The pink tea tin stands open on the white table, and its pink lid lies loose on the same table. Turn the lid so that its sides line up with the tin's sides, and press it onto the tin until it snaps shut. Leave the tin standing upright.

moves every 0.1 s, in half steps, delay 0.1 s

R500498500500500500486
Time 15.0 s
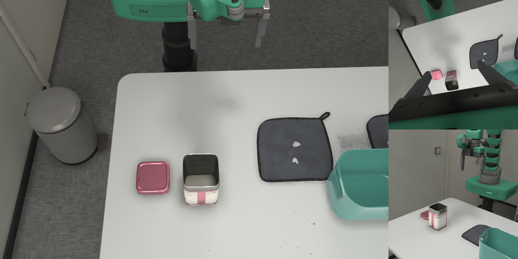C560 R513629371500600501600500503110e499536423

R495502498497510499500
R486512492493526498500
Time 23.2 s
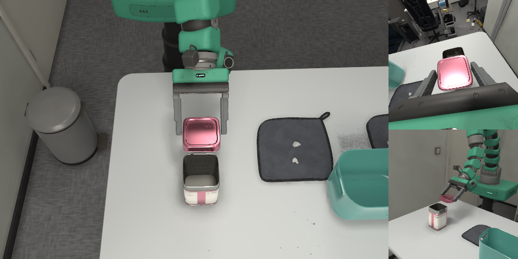C560 R503662340502556417400500497081e483569412

R497506431
R499506442
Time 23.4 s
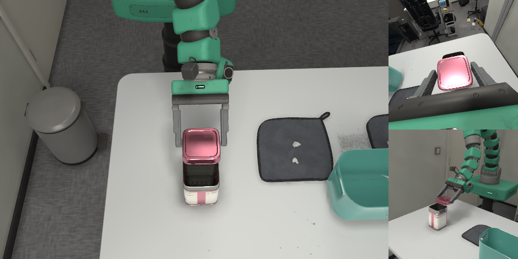C560 R502662332502556417400500497081e481571408

R499510464e483526472
R500508477e476524482
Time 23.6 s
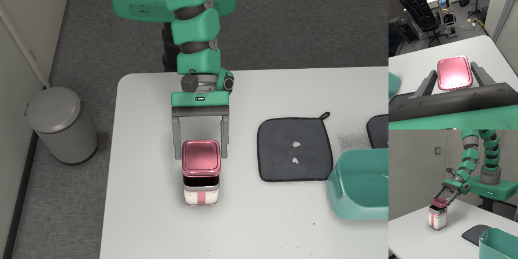C560 R502664326503556417400500497081e481573404

R499504487e485516489
R500504489502498499500e498508490
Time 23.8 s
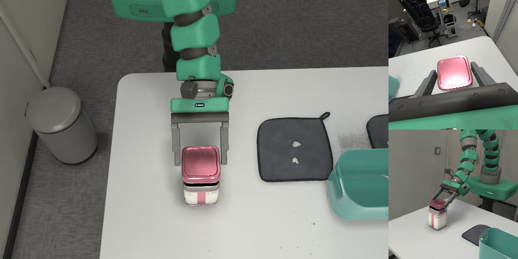C560 R502665324502556417400500497081e478576402

R500508494506498500500
R499508498511500500500
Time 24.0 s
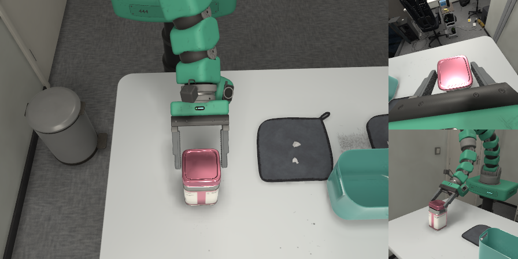C560 R502665323503557418400500496081e478576401

R502508499511500500500
R503510501509500501500
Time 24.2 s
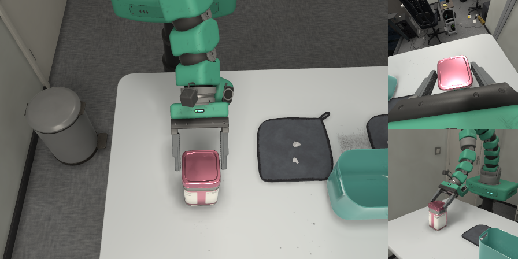C560 R502667323503561421400500496081e480575401

hold
hold
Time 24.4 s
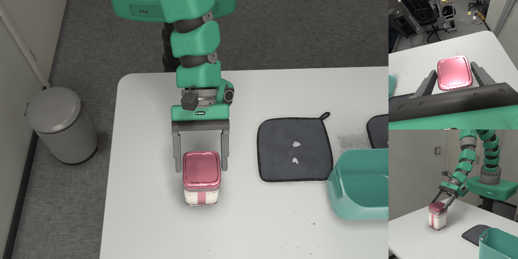C560 R503668323503562422400500496081e481575400

hold
hold
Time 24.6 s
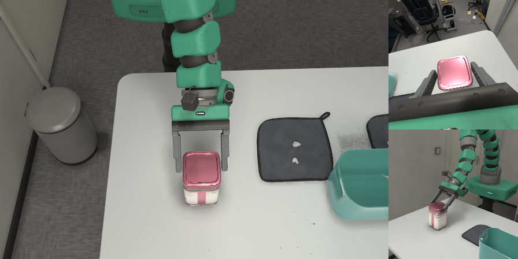C560 R503668323503562422400500496081e482575400

R498504501
R498512501
R500512500
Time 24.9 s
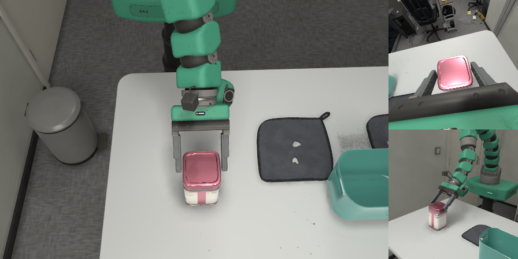C560 R502668323503562422400500496081e481575400

R501508502
R500510500
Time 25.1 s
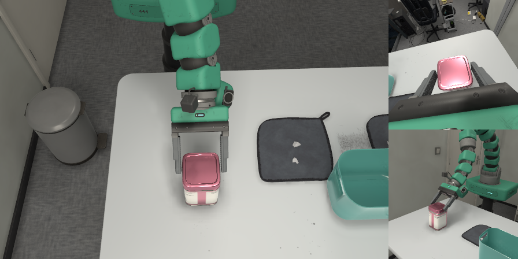C560 R502669323503562421400500496081e481577399

R500508500
R500500500
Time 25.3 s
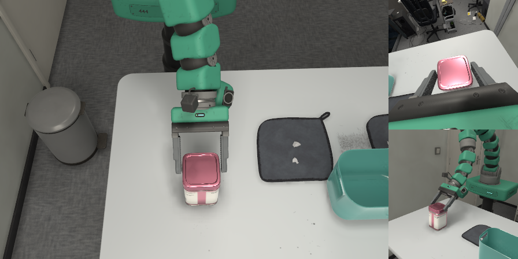C560 R502670323503562421400500496081e480577399

R500492500
R501484502
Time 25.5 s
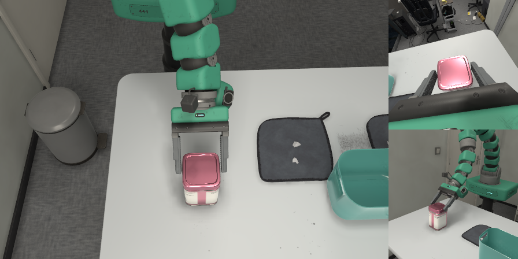C560 R502670323503562422400500496081e480577399

R501478502
R498484501500500500500
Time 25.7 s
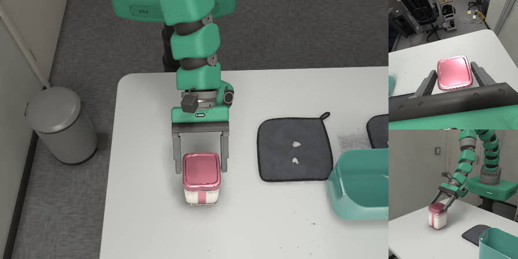C560 R502668323503563422400500496081e481575400

hold
hold
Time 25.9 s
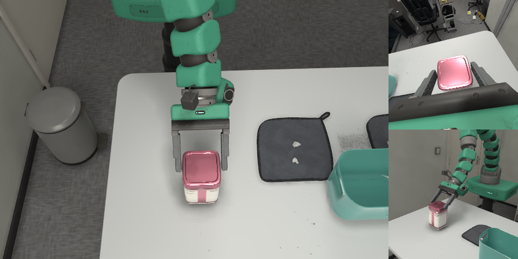C560 R502667323503563422400500496081e481574400

hold
hold
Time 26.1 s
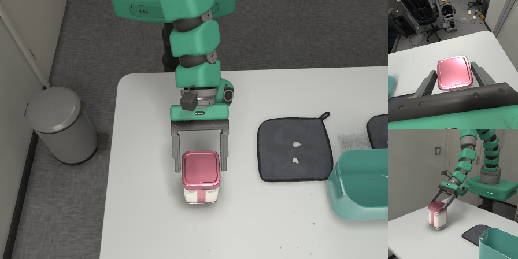C560 R502667323503563422400500496081e481574400

R501504502
R501510502
R501510502
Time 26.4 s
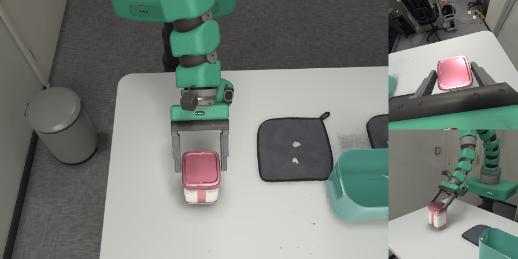C560 R502668323503563422400500496081e481576400

R501504502
hold
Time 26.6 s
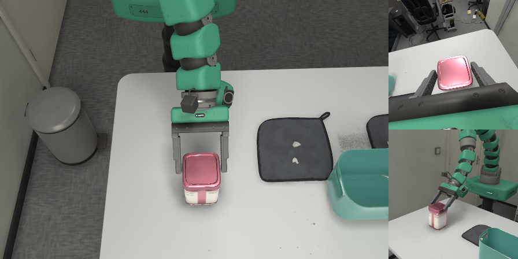C560 R502670323503563422400500496081e481576399

R500500500500500500529
hold
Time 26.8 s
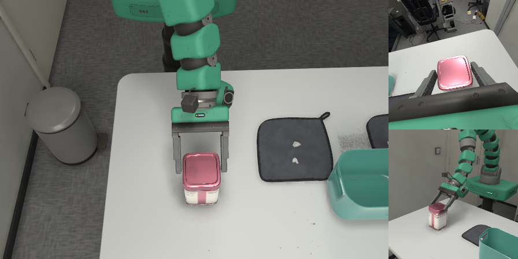C560 R502670323503562422400500496081e480577399

hold
R500500500
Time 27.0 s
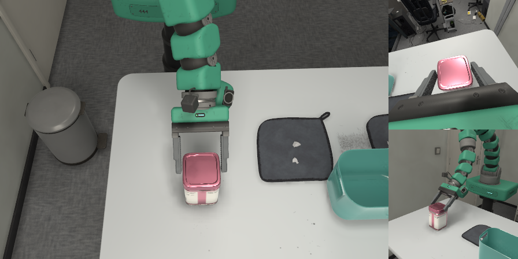C560 R502670323503562422400500496104e480577399

R499494503
R498480511502500499500
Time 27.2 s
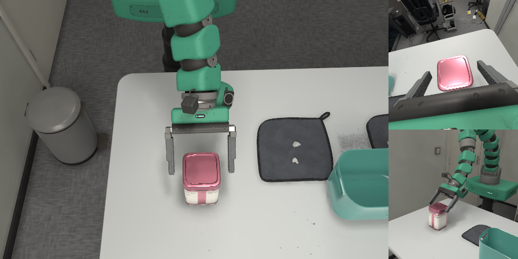C560 R502670323503562422400500496110e480577399

R497462520e512460525
R499444537503500501500e517444543
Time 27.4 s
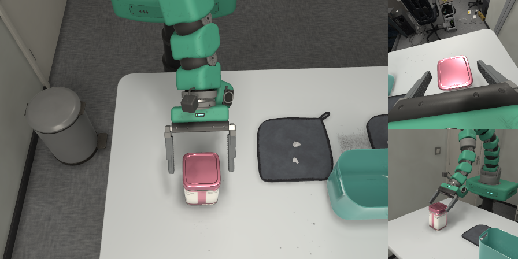C560 R502669324503563422400500496110e480575400

R500436549504500500500e516434558
R498434561
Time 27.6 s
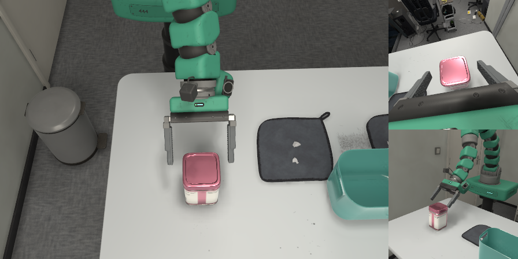C560 R502661328503563423400500496110e482566408

R497442565504500500500
R497452553
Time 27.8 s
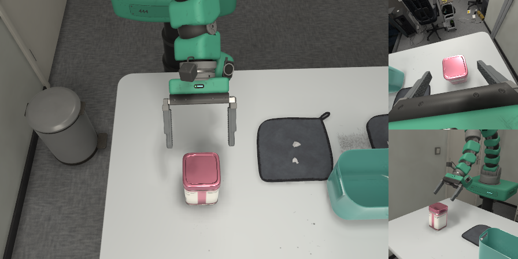C560 R502656333503564423400500496110e483563412

R500466539
R500484522
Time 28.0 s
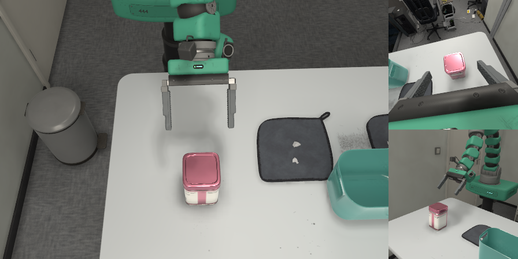C560 R502651339503565424400500496110e484557419

hold
hold
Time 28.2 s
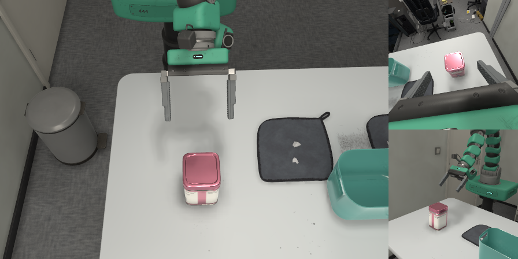C560 R502649342503565424400500496110e484555422

hold
hold
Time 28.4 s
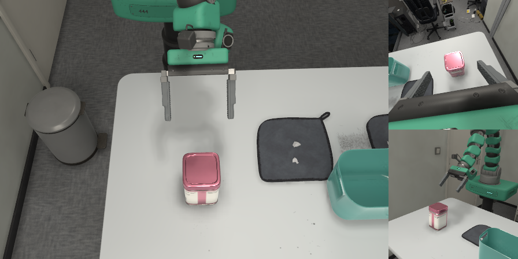C560 R502649342503565424400500496110e484555422

R501498502
hold
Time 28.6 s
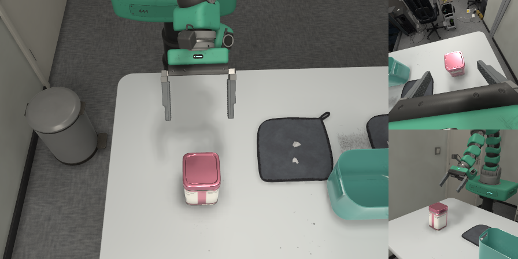C560 R502649342503565424400500496110e484555422

hold
hold
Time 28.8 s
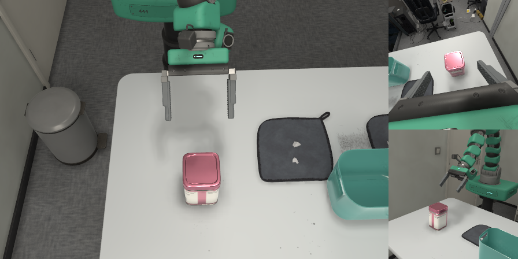C560 R502649342503565424400500496110e484555422

hold
hold
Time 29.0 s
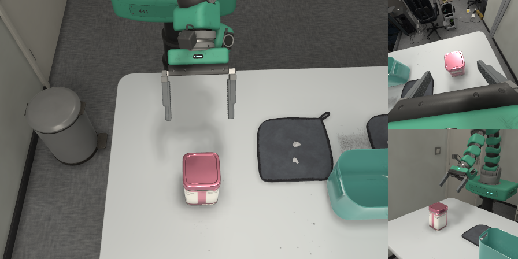C560 R502649342503565424400500496110e484555422

hold
hold
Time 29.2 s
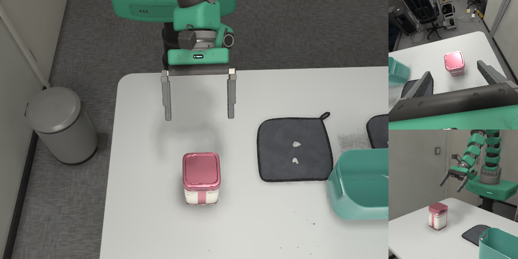C560 R502649342503565424400500496110e484555422

done
